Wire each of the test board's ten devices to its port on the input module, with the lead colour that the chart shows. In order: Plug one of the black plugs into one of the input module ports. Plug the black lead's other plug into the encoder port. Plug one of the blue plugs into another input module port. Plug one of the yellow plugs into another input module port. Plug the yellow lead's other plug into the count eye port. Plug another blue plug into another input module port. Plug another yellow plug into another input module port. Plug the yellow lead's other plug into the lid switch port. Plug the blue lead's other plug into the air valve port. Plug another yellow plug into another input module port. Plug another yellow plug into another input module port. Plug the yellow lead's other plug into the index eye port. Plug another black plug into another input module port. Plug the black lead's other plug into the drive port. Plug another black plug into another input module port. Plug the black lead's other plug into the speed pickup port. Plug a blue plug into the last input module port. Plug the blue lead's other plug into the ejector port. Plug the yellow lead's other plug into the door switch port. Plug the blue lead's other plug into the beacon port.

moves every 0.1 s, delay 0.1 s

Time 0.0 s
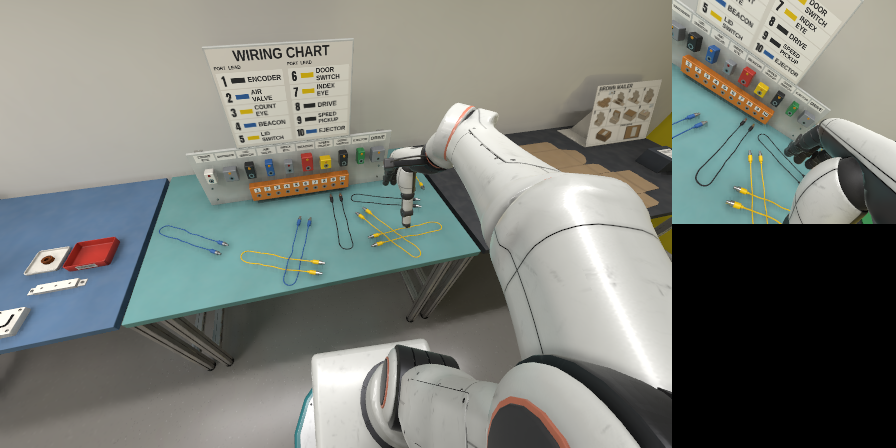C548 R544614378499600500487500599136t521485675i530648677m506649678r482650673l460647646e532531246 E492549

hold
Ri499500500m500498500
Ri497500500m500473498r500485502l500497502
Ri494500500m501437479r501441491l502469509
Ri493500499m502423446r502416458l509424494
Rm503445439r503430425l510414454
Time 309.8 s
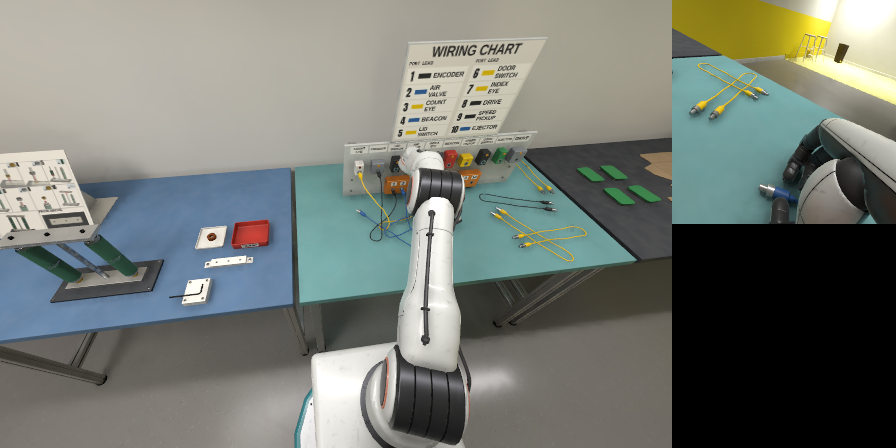C548 R613683425533592518549500413013t525543654i525591656m509562605r486557594l470555585e552582348 E492549

R501501498
R500499499
Rt500500501
Ri499500500
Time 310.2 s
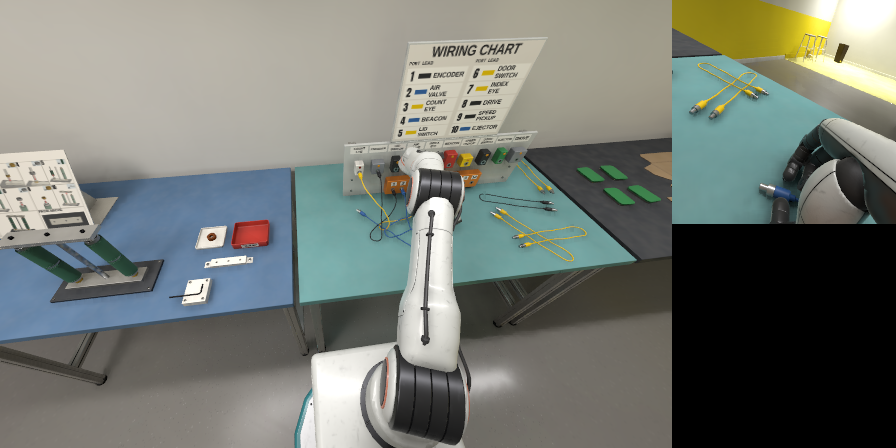C548 R613683425533592518549500413012t524543654i525590656m509562605r486557594l470555585e552582348 E492549

hold
hold
hold
Rt500505500i501495500
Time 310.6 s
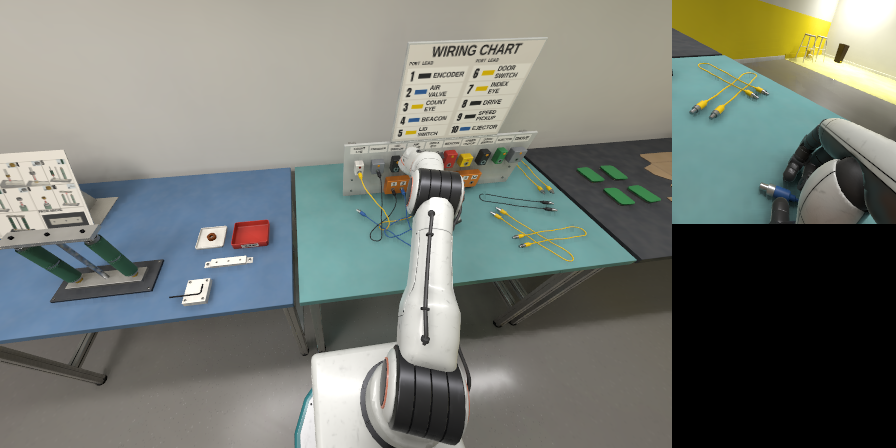C548 R613683425533592518549500413012t524543655i525591656m509562605r486557594l470555585e552582348 E492549

hold
Ri501495500
R500499498t500502500i500495500
Rt500502500i500495500
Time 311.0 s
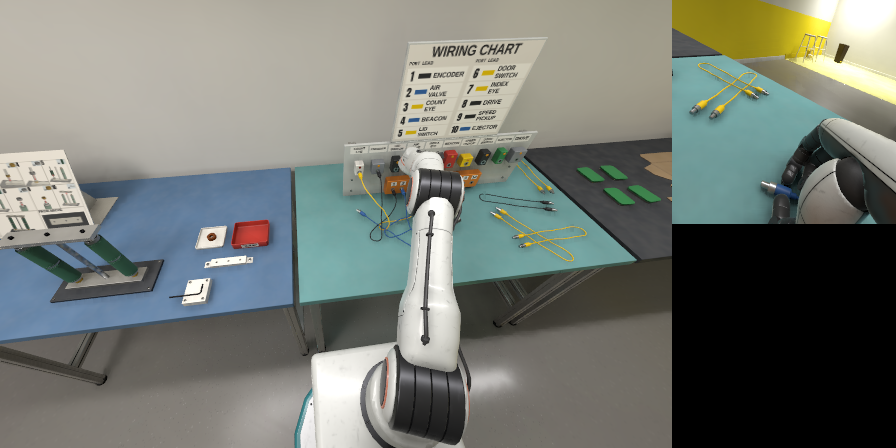C548 R613683424533592518549500413005t525548655i526585657m509562605r486557594l470555585e552582348 E492549

Rt499502500i500495500
Rt500503500i501495500
Rt500499500i500499500
R500500499t500502499i500498498m500500499r500500499l500500499
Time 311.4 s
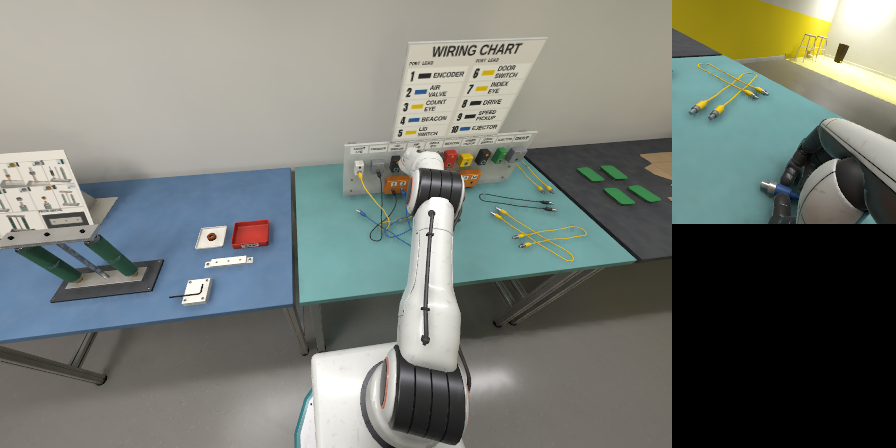C548 R613683424533592518549500413001t525549655i526581657m509562605r486557594l470555585e552582348 E492549

Rt501504498i501496497m500499495r500500496l501500496
Rt501505497i501495497
R500500499m500500495r500500496l501501496
Rt500506498i501495498m500500495r500500496l501501496
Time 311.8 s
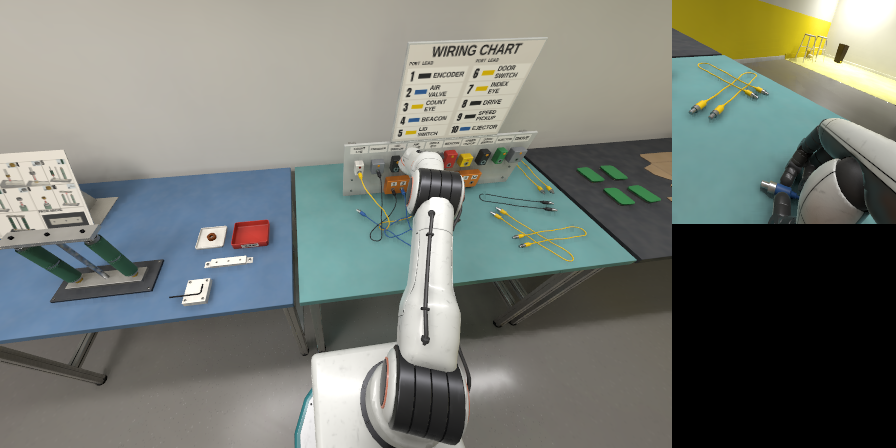C548 R613684424533592518549500413000t525550653i526580656m509561600r486557589l470556581e552582348 E492549

Rt500504499r500501496
R500500499t500502500i500498499m500500496r500501496l500501497
Ri500498500m500501496r500501496l500501497
Ri500498499r500501498
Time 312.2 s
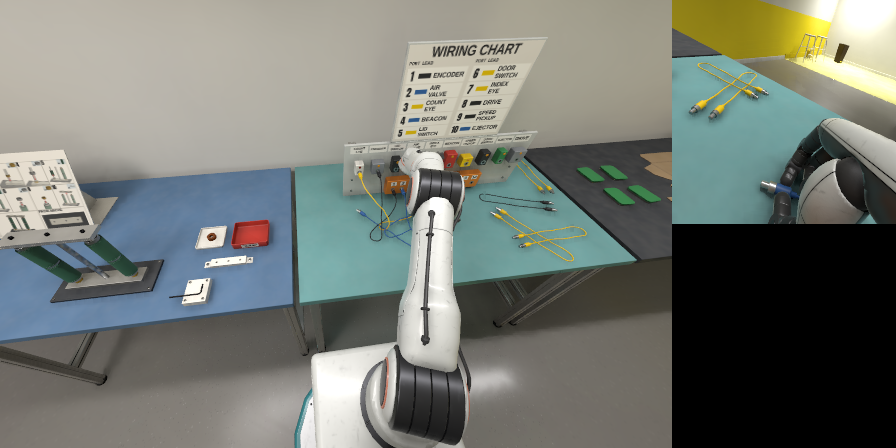C548 R613684424533592518549500413000t525550654i526581656m509562594r486558584l470557576e552582348 E492549

Ri500497499r500502498l500501499
Rt500503499i500496498m500501499l500501499
Rt500504499i501496498m500501498r499502498l500501498
Ri501495498m500501497r499501497l500501498
Rt500505499r499501497
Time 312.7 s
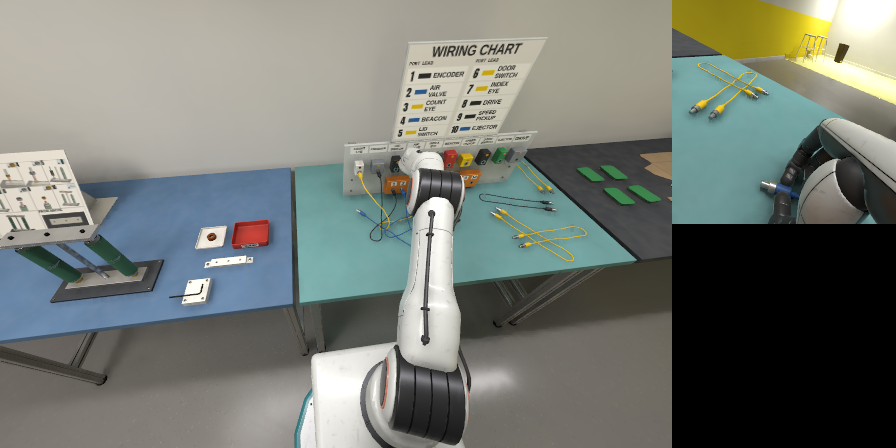C548 R613684424533592518549500413001t525550654i526580656m509563591r486560582l469558574e552582348 E492549

Rr500501498
Ri501494498
Rm500500499r500501499
hold
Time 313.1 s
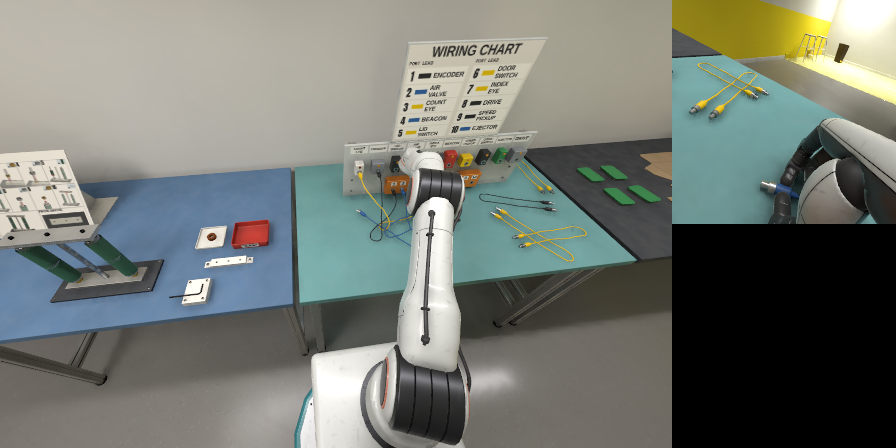C548 R613683424533592518549500413000t525550654i526580657m509564589r486561580l469559573e552582348 E492549

hold
hold
hold
hold
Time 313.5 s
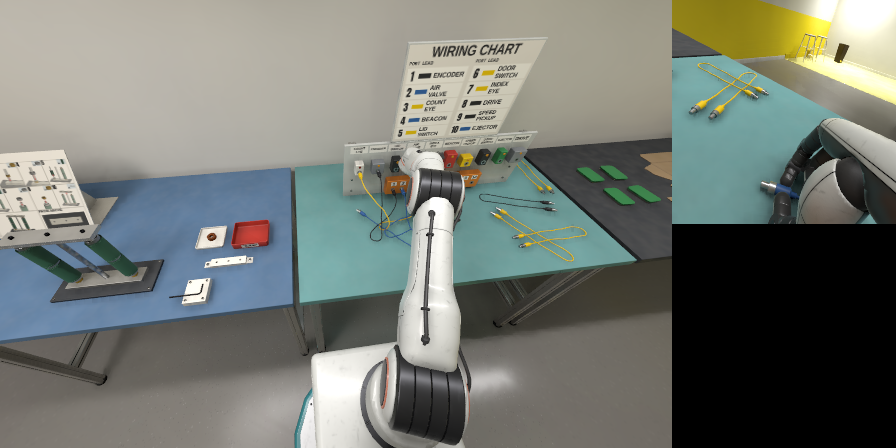C548 R613683424533592518549500413000t525550654i526580657m510564589r486561580l469559573e552582348 E492549

hold
R500494495500501500500
R500490490500503500500
R501491480501507500500t501505498i501496498l500500499
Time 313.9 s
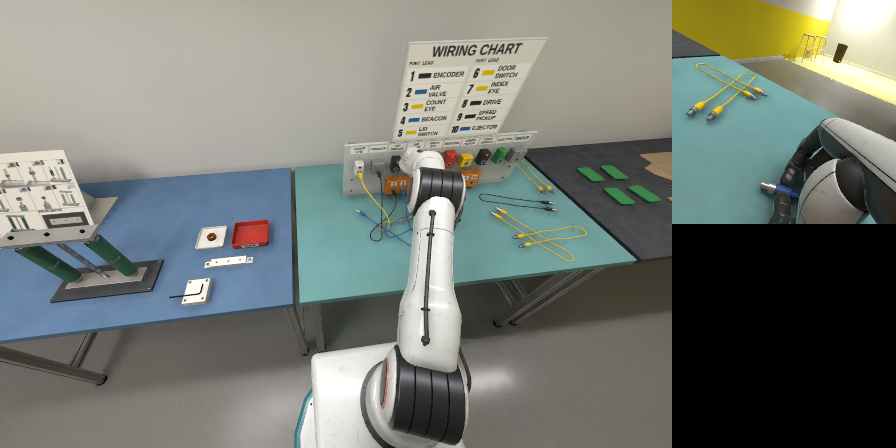C548 R613681422534592518547500412001t524550655i526580657m510564589r486561580l469559573e552580346 E492549

R503497470500511500500t501503499i500498499m500500501l501500500
R505499467500512500500m500500503r500499502l501499502
R505499467500512500500i500497498
R504497468499512501500t501504499i501496498r500500501
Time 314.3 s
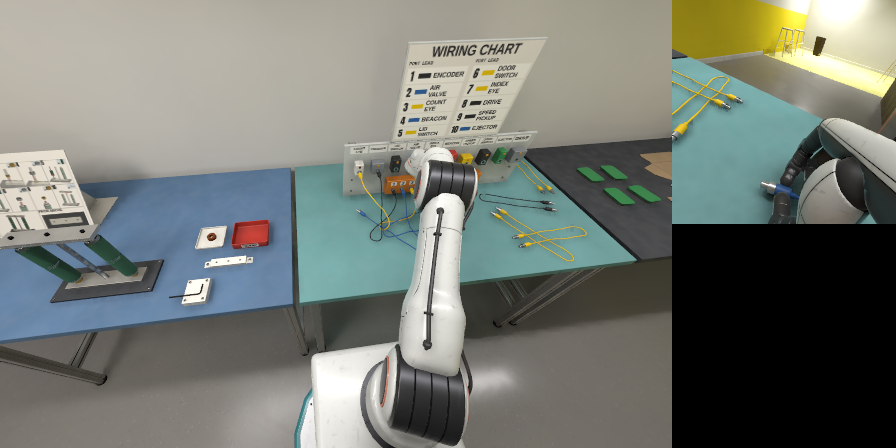C548 R615681409537592513532501405001t525550655i526580657m510564591r486560581l469558574e555573343 E492549

R504497468499513501500t501503499m499500500l500501500
R504498467500513500500t501504498m500500499
R504500468500512500500t500503498r500500499l500501499
R503504478499508500500t500504498
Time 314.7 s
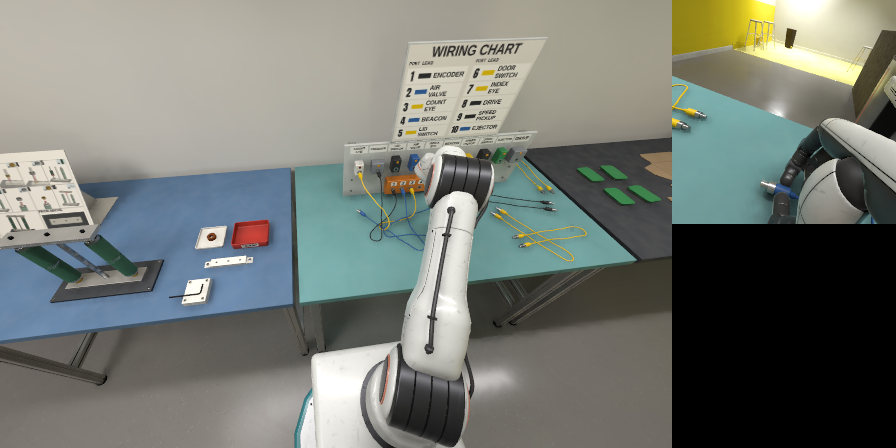C548 R617681395538592507513502401001t525550654i526580657m509564591r486560581l469559574e558568339 E492549

R501508490m500500499
R500507496r499501499
R500501498499501500500t500502500i500498499m500500501r499500500
R500498499m500499503r500499502l501499502
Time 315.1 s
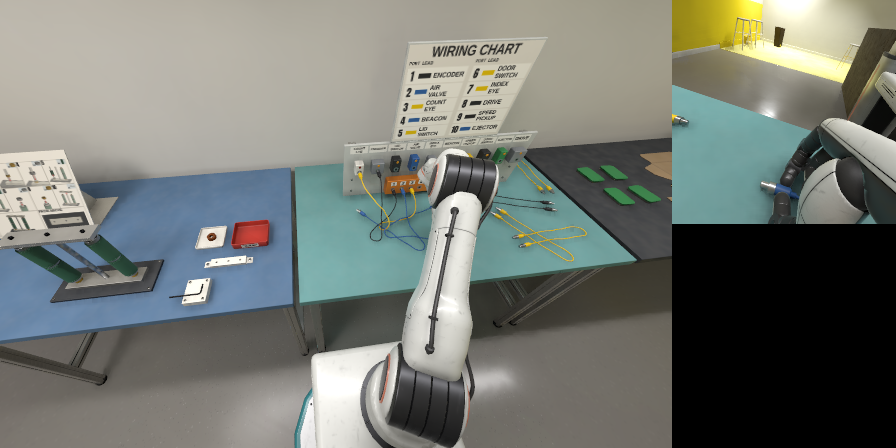C548 R618683392538592504510500400001t525550654i526580657m509564590r485561580l469559573e559569339 E492549

hold
hold
Rt500501500i500499500m500501499r500501499l500501499
Rt500499500i500501500m500501498r499501498
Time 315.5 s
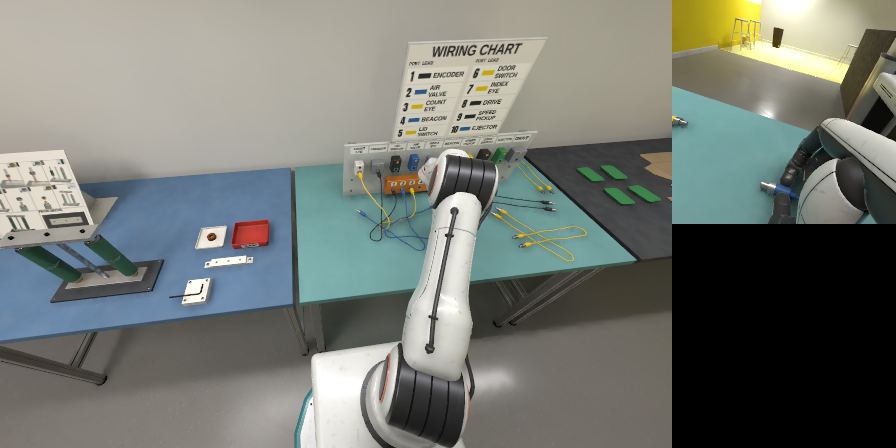C548 R618683392538592504510500400001t525549655i526581657m509563593r486560582l469558575e559570339 E492549

hold
Rt500498499i500502499l500500499
Rt500497500i500503500
Rt500494500i499507500m500499502r500499502l501499501
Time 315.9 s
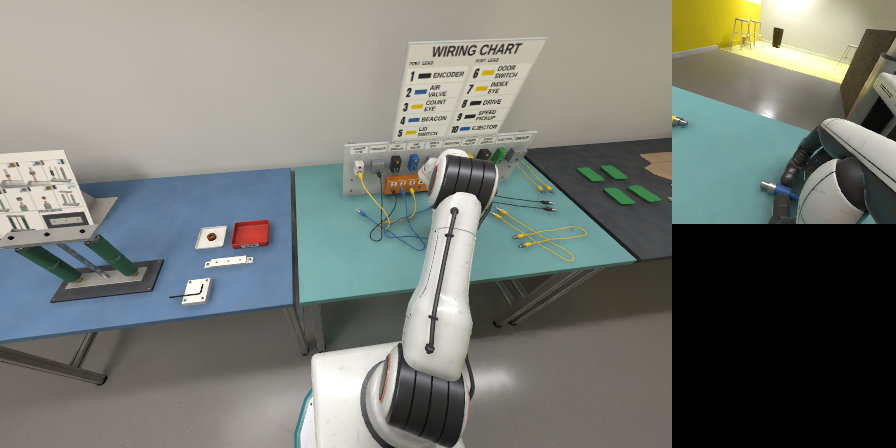C548 R618683392538592504510500400005t525547655i526583657m509564591r485560581l468559573e559570339 E492549

Rt500495500i499508500m500499507r501497505l501498505
Rt500497500m499500508r501496506l500499505
Rm499500509r500498509l500499505
Rm500499507l500500504
